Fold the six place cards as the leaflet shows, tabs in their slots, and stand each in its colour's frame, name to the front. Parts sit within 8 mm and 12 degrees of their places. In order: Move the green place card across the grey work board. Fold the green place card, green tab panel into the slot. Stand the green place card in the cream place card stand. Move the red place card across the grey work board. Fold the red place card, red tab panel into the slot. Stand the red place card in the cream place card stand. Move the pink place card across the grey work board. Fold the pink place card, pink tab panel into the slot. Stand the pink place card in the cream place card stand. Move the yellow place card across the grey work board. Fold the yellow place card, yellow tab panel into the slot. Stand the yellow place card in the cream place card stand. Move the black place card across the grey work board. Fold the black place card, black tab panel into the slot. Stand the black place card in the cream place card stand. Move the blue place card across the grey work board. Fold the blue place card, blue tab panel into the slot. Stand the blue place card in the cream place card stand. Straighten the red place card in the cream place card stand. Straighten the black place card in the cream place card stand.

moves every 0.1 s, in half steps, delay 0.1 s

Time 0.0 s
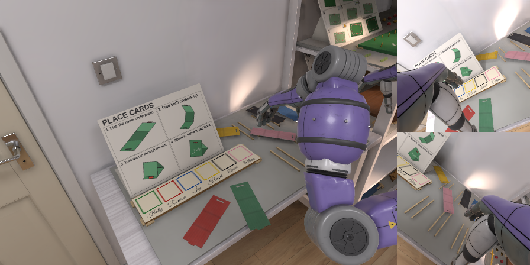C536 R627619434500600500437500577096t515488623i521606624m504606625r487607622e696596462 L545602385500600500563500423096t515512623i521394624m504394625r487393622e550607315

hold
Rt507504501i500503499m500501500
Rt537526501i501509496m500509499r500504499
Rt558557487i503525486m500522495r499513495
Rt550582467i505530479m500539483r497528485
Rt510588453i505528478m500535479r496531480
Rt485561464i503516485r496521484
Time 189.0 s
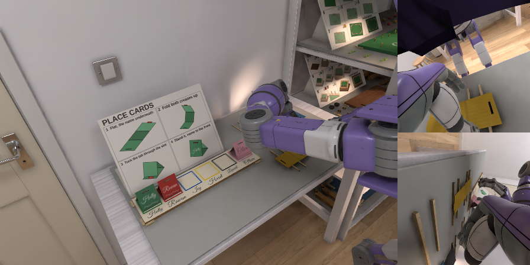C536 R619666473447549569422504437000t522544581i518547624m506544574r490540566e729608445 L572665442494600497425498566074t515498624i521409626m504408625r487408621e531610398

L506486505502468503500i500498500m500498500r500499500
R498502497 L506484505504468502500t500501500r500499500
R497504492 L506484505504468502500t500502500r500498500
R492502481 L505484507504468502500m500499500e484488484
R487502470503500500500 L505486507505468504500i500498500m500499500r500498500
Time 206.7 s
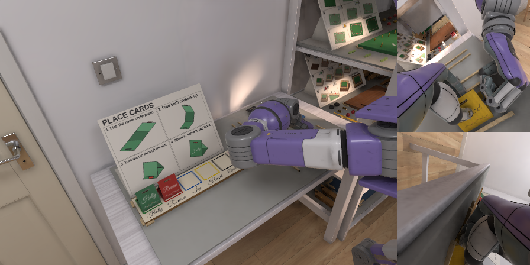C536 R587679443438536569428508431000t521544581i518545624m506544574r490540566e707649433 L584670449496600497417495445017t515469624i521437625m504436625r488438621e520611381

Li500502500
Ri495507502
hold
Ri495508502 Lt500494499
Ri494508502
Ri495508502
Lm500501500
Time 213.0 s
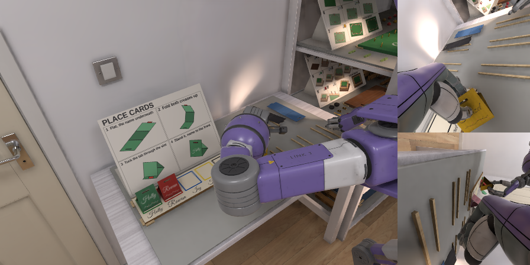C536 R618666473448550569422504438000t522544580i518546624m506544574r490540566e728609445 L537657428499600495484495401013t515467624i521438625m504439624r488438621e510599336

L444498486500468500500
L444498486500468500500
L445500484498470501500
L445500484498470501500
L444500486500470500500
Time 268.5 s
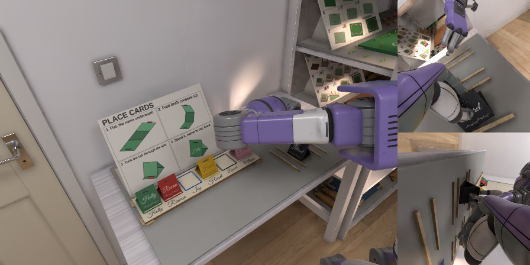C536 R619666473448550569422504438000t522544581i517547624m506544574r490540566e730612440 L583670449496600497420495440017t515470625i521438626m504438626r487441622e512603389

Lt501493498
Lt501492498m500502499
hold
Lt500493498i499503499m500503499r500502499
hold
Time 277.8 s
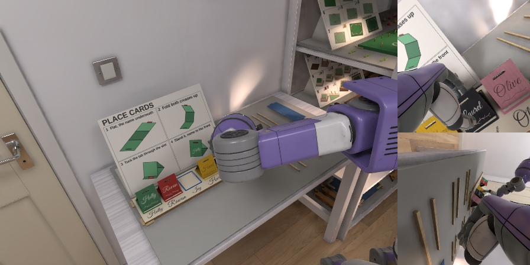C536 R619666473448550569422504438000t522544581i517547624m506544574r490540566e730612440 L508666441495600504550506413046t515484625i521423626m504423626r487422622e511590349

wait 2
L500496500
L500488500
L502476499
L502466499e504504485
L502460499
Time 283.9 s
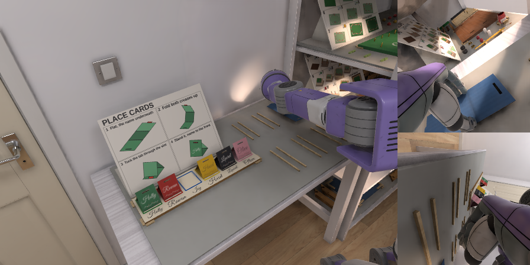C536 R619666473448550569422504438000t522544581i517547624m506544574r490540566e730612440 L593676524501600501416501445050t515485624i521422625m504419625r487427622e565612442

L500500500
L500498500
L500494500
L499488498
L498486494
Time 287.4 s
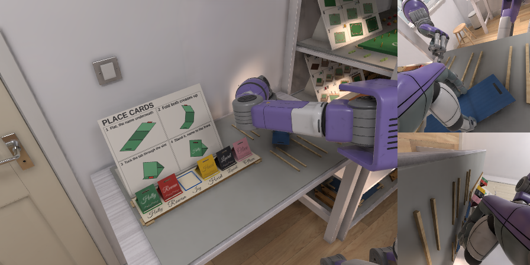C536 R619666473448550569422504438000t522544581i517547624m506544574r490540566e730612440 L572670475500600500404500529050t515486625i521422625m504419625r487427622e527609418

L497502458498530501500
L501502460497530500500
L507502461497528500500
L511502460498530501500
L514502461498530501500
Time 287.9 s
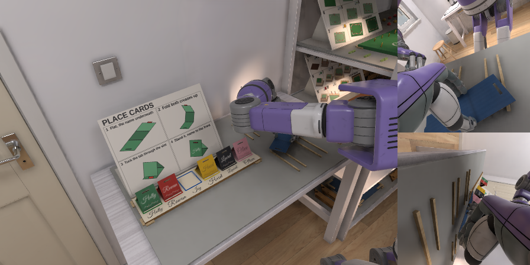C536 R619666473448550569422504438000t522544581i517547624m506544574r490540566e730612440 L572671463500600500416500554050t515486625i521422625m504419625r487427622e525609415

L515502463498530501500e501494502
L514500464497530500500
L515498465497530500500
L514502464498528501500
L513506469500524500500
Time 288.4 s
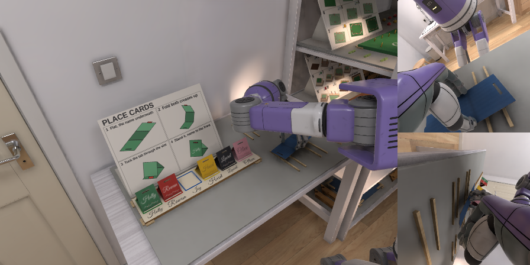C536 R619666473448550569422504438000t522544581i517547624m506544574r490540566e730612440 L576671453499600499435500576050t515486625i521422625m504419625r487427622e525608415

L509508474500518500500
L509510482498510501500
L506512488
L505510494
L505506497
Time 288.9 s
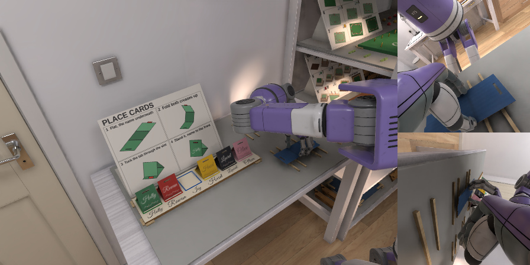C536 R619666473448550569422504438000t522544581i517547624m506544574r490540566e730612440 L578673447498600498446500584050t515486625i521422625m504419625r487427622e526610415

hold
hold
hold
L499504498
L500506497500498500500
L500508497
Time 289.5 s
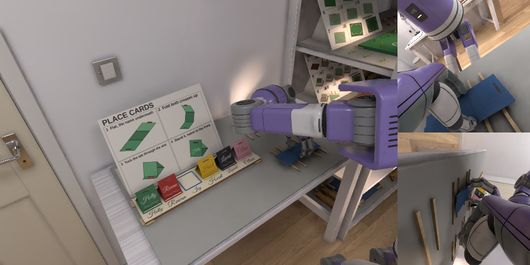C536 R619666473448550569422504438000t522544581i517547624m506544574r490540566e730612440 L579674446498600498446500584050t515486625i521422625m504419625r487427622e526610415

L500506500
L500504500
hold
hold
hold
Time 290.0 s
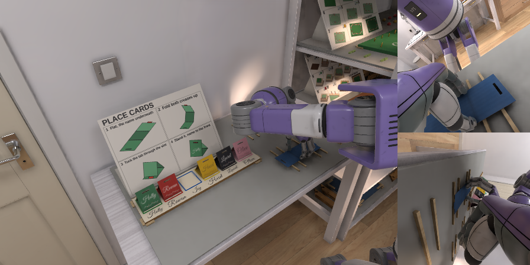C536 R619666473448550569422504438000t522544581i517547624m506544574r490540566e730612440 L579676446498600498445500584050t515486625i521422625m504419625r487427622e526611415

Lm500502500r500499500
Lt500498500i500501500m500501500r500495500
Lt500502500i500496500m500498500r500491500
Lt500504500i500495500r500491500
Lt500505500i500495500m500498500
Lt500503500
hold
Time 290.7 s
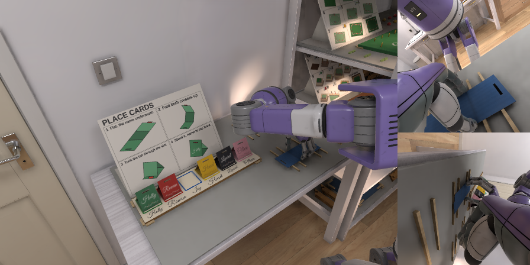C536 R619666473448550569422504438000t522544581i517547624m506544574r490540566e730612440 L579676446498600498445500584057t515489625i521417625m504417625r487417622e526611415

hold
Lt500505500i500495500m500494500r500494500
L500498500t500506500i500494500
hold
L500498500
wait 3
L500496500
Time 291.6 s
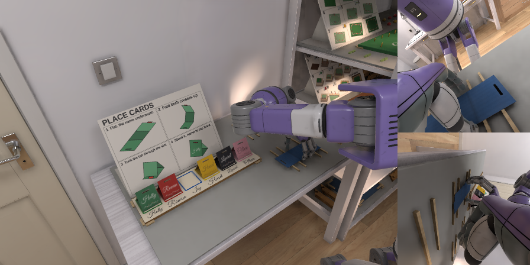C536 R619666473448550569422504438000t522544581i517547624m506544574r490540566e730612440 L579675446498600498445500584070t515496625i521411626m504411625r487411622e526611415

L502490499
L499476498
L499466498500496500500i500499500m500499500r500499500
L500468500500490500500
L498474501501482502500t500501500i500499500m500498500r500498500e488482489
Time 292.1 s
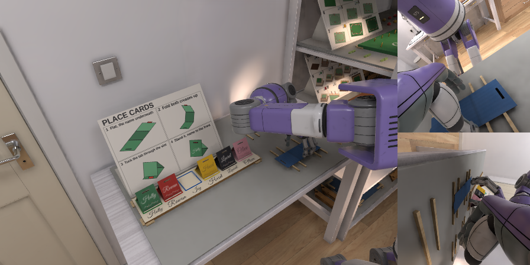C536 R619666473448550569422504438000t522544581i517547624m506544574r490540566e730612440 L579670446498600498444500583070t515496625i521411626m504411625r487410622e525609414

L498480501502474503500i500499500
L498484501502470503500t500502500i500498500
L500484503502468503500
L500484503502468503500t500502500m500498500r500498500
L500486503502468503500i500499500
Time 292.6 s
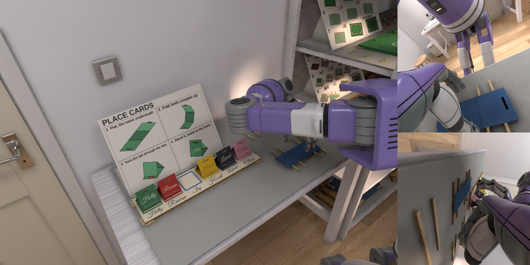C536 R619666473448550569422504438000t522544581i517547624m506544574r490540566e730612440 L578665446495600500426497568073t515497625i521409626m504409625r487409622e521605410

L500486503501466502500t500502500i500498500
R498500497 L500486503501466502500i500499500
R495500489 L500484503502468503500t500502500i500499500m501498500r500498500
R490502478503500500500 L500484503502468503500i500499500
R484504467 L500486503502468503500t500501500i500498500m500498500
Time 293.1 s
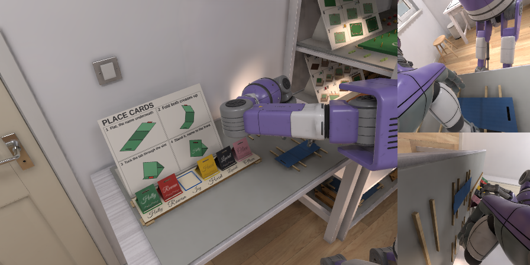C536 R619666472448550569422504438000t522544581i517547624m506544574r490540566e730613439 L578661447493600499411494544077t515500625i521407626m504407625r487407622e517603403

R481502462503498500500 L500486503502468503500e489484481
R481502462504498502500 L500486503502470503500t500501500m500499500r501499500
R481506459504498502500 L500486503502468503500i500499500m500499500
R482508457 L500484503502468503500t500502500i500498500m500498500r500498500
R478508454504498502500 L501482504502468503500
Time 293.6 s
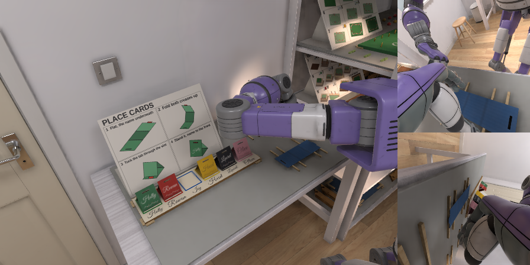C536 R614667462446547570423505437000t522544581i517547624m506544574r490540566e729625434 L578657448489599499401489512082t515501625i521405626m504405625r488405622e514600398

R473508458504498502500 L501484504502468503500t500502500m500498500r500498500
R463508460507496503500 L501486504501468504500i500499500
R452508463507496503500 L503488505501468504500t500502500i500498500m500497500r500497500
R448508468505494504500 L513494508500472510500i500498500m500498500
R446508472506494505500 L525498512496474515500t501503500i500497500m500497500r500497500
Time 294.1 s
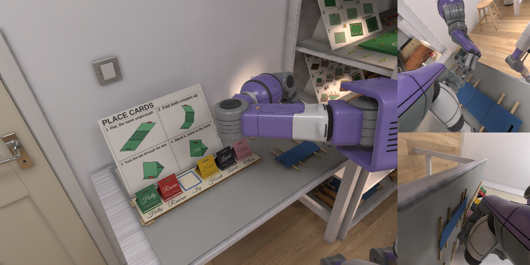C536 R605669451443543570424507435000t522544581i517547624m506544574r490540566e723637429 L578653449486599496403486482087t514504624i521402626m504402625r488402622e512598394

R448512475506494505500 L534502518493476517500t501503500i500497500m500497500r500497500
R451514475505494504500 L538504520491478518500e529496565
R459516480504496502500 L540506519490476521500t500503499i500498499m500497500r500497500
R468516488503498500500 L537508518493476522500i500498499m500497500r500497500
R477514494 L536508516492478520500t500504499i500496499m500496500r500496500
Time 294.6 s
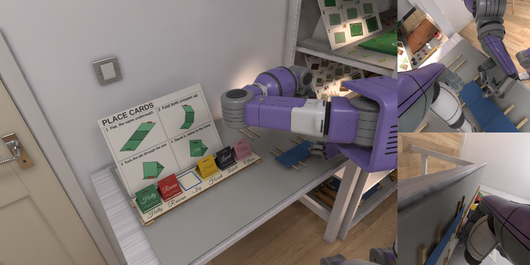C536 R591672444438537569427507432000t522544581i517547624m506544574r490540566e711646427 L586653453472595485413468462095t515508624i521398625m504398625r487398622e519597409

R483512497 L535506515493480517500t500501500i500498500m500499500r500499500
R490508500 L524504510496486512500t500502500i500498500m500498500r500498500
R494504502 L513502505499492506500
L507500503
R500500500 L503500500500500500500
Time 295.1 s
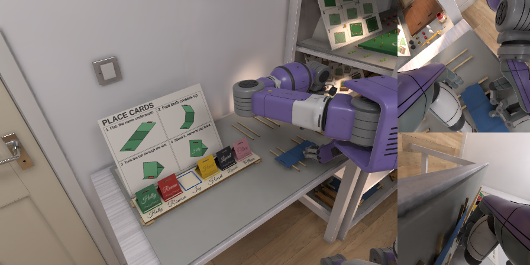C536 R587675444438537569428508431000t522544581i517547624m506544574r490540566e707649427 L593654456462589475426455451096t515511623i521395624m504394625r487393622e528598421

hold
hold
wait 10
R500502500
R499504498
R499508498
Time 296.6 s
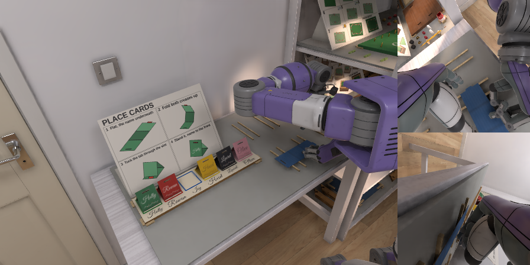C536 R587675444438537569428508431000t522544581i517547624m506544574r490540566e707649427 L594654456462589475426455451096t515512623i521394624m504394625r487393622e528598422

R500510497
R500508497
R500506497
R500506500
R500506500i500499500
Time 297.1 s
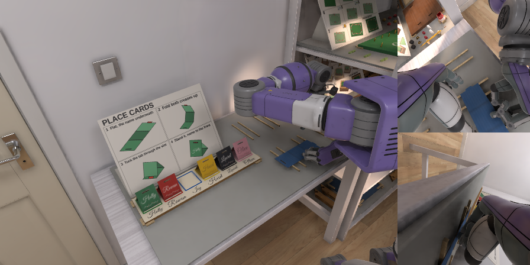C536 R587677443438537569428508431000t522544581i517547624m506544574r490540566e707650426 L594654456462589475426455451096t515512623i521394624m504394625r487393622e528598422

R500506500
R500506500
R501508502i500501500
R501510502
R502510499
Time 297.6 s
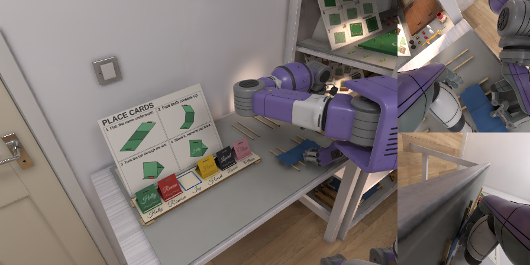C536 R587678443438537569428508431000t522544580i517546624m506544574r490540566e707650426 L594654456462589475426455451096t515512623i521394624m504394625r487393622e528598422

R500510500
R500510500
R500510500
Ri499503501
Ri499504501
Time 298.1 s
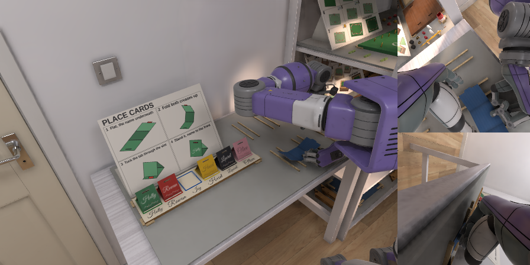C536 R586679443438536569428508431000t521544580i518545624m506544574r490540566e706650425 L594654456462589475426455451096t515512623i521394624m504394625r487393622e528598422

hold
hold
Ri499505502
hold
hold
Ri499506502
hold
Ri499506502
Ri499506502
hold
hold
Ri499506502
Ri499507502
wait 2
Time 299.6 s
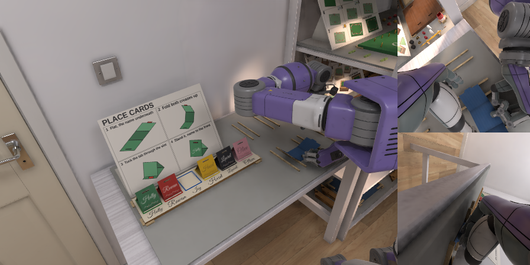C536 R587679443438536570428508431000t522544581i517548625m506544574r490540566e707650425 L594654456462589475426455451096t515512623i521394624m504394625r487393622e528598422

L500506500i500501500r500501500
L501512502498500501500t500498501i500502501m500502500r500503500
L502524503497500502500
L504536502498500504500t500497501i500503501m500503500r500503500
L504540502498500504500
L504538502498500504500
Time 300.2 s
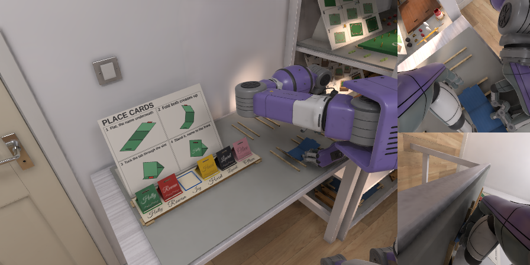C536 R587679443438536570428508431000t522544581i517548625m506544574r490540566e707650425 L594659456460588474427453451096t515510624i521396625m504396625r487396622e530600423

L501534502m500501500e507508507
L496530498498500501500
L492520496
L490512492
L487502492
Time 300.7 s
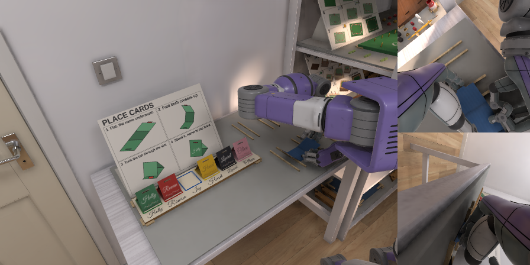C536 R587679443438536569428508431000t522544581i517548625m506544574r490540566e707651425 L594668456459587472428450452096t515509624i521398625m504397625r487397622e531603424

L484494491
L483488490
L480484489i499502501
L482482491502500499500i499503501
L483484490503500498500
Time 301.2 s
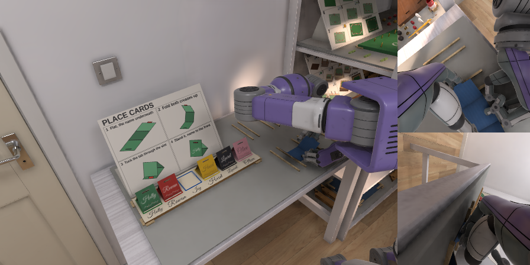C536 R587679443438536569428508431000t522544581i517548625m506544574r490540566e707651425 L590666453459587473427451452096t515509624i521396625m504398625r487397622e528602420

L482486488502500496500
L482488488501500494500i500502501
L481492487503500493500
L479498488505500494500
L479500488505500494500
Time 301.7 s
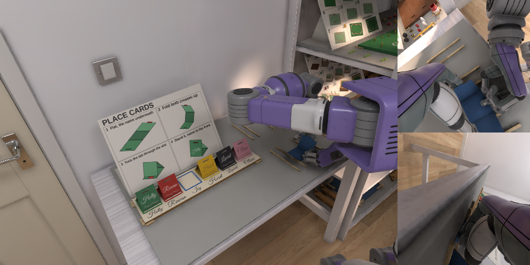C536 R587679443438536569428508431000t522544581i517548625m506544574r490540566e707651425 L586662450463589475425455451096t515509624i521399626m504398625r487397622e522600413

Ri499505501 L479502488506500491500i500499500
L478506486506500488500i500498499
L477510484506500488500
Ri499507502 L477510484508500487500i500499500
R500506500 L478512486510500486500i500499500
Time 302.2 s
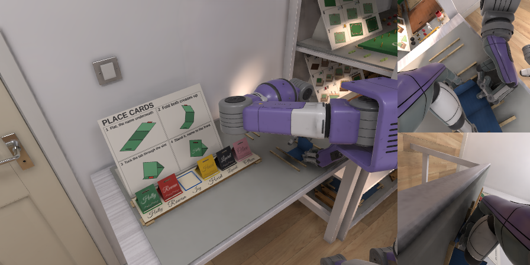C536 R586679443438536569428508431000t522544580i517547624m506544574r490540566e706651425 L580663447471594481422465448096t515509624i521398625m504398625r487397622e515600401

L479514488510500486500
L483518490509500484500
L484518491509500484500
L484518491508500487500
L489512495506500491500
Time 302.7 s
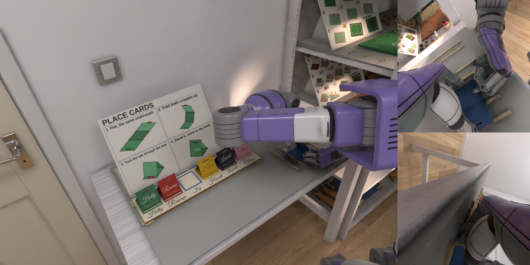C536 R587679443438536569428508431000t522544581i517548625m506544574r490540566e707651425 L576667444484598489418481446096t515509624i521397625m504397625r487397622e511599387

Ri499506501
hold
hold
Ri499507502 L497504500505500494500
L496508498510500486500
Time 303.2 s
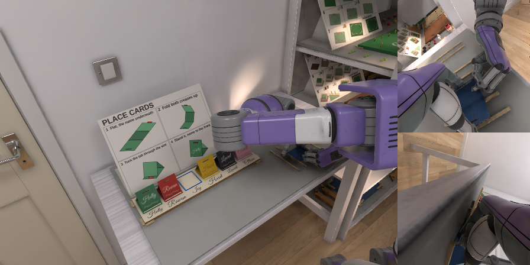C536 R586679443438536569428508431000t522544581i517548624m506544574r490540566e706651425 L575669443488599492417486446096t515509624i521397625m504397625r487397622e510599384

L498510497510500483500
Ri499506501 L500506500510500486500
L502502503508500487500
L506496505506500488500
Ri499507502 L509490506504500492500
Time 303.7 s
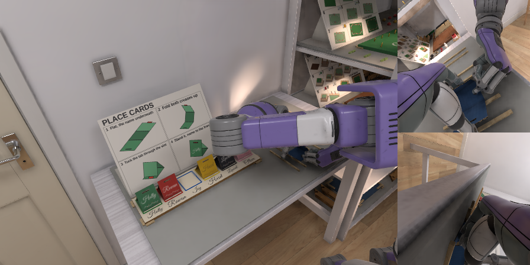C536 R587679443438536569428508431000t522544581i517548624m506544574r490540566e707651425 L575670444501600501416502445096t515509624i521397625m504397625r487397622e509598378

L510488508
L514490510
Ri499507501 L516492513498500501500
L518498512496500505500
L518502512494500509500
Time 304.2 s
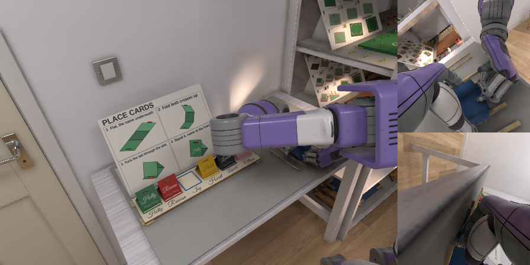C536 R587679443438536570428508431000t522544581i517548625m506544574r490540566e707651425 L579668446504600502416505445096t515510624i521397625m504398625r487397622e509599380

Ri499508502 L518504512494500509500t500498501
L516506513494500509500t500497501
Ri499509502 L511506509496500508500t500495501
L507504507t500498501i500501500m500501500r500504500
Ri499509502 Lt500495501i500504501m500503500r500505500
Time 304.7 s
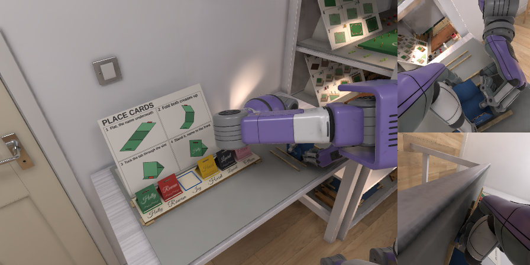C536 R587679443438536570428508431000t522544581i517548625m506544574r490540566e706651425 L583668449496600497416495445096t515509624i521397625m504398625r487397622e511602389

L500500500
Ri499510502 Lt500495501
Lt500494501i500503501m500502500
hold
Ri499510502 Lt500492501i500506500m500505500r500505500
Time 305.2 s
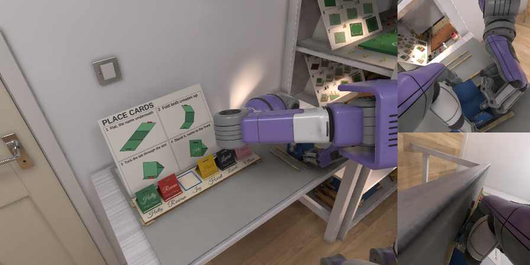C536 R587679443438536570428508431000t522544581i517549625m506544574r490540566e707651425 L583668449496600497416495445087t515503625i521401626m504401625r487402622e512602389

L500502500
Ri498510502 Lt500494501i500504500m500504500
Ri498511502 Lt500495500i500503500m500504500r500503500
L500502500r500503500
L500504500
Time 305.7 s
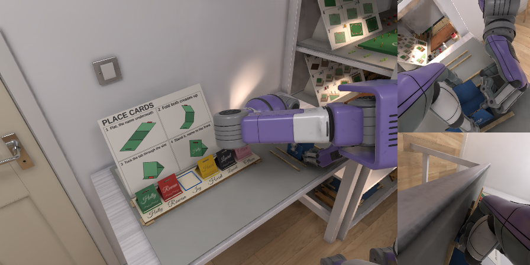C536 R587679443438536570428508431000t522544581i517549625m506544574r490540566e707651425 L584669449496600497416495445072t515494626i521408627m504407625r488407622e512602389

Lt500498500i500502500m500502500r500503500
L500504500t500497500i500503500m500503500
L500506500r500502500
L497506500m500502500r500502500
L498504501t500497499i500502499m500502500
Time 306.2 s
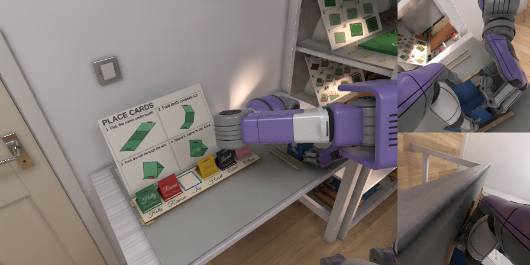C536 R587679443438536570428508431000t522544581i517550625m506544574r490540566e707651425 L584670449496600497416495445065t515491626i520412627m504411625r488411622e512602390

L500504500r500502500
Lt500497499i500503499m500503500r500503500
Lt500494499i500506500m500506500r500506500
Lt500493499i500507500m500507500r500507500
Ri499509502 Lt500492499i500508499m500507499r500507500
